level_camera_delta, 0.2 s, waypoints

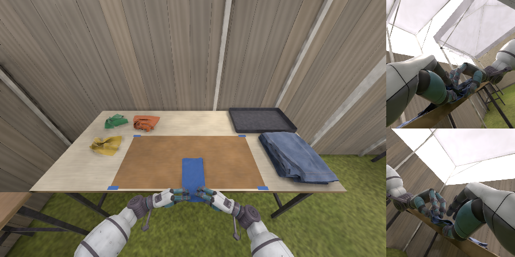R 37 726 270, -81 42 41, -37 -91 19, 26, tips 21 30 154, 30 77 155, 6 77 155. L -36 727 266, 88 42 24, -41 91 -11, 0, tips 22 -45 154, 32 -63 155, 7 -63 154. Base. Head 0 42. Camera 1549, 0 67 74, 100 0 0

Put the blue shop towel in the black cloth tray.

R502504499499498500482t500510500i500489500m500490500 L500500501500500501500t503469488i497520491m500507496 B500500500 E500500
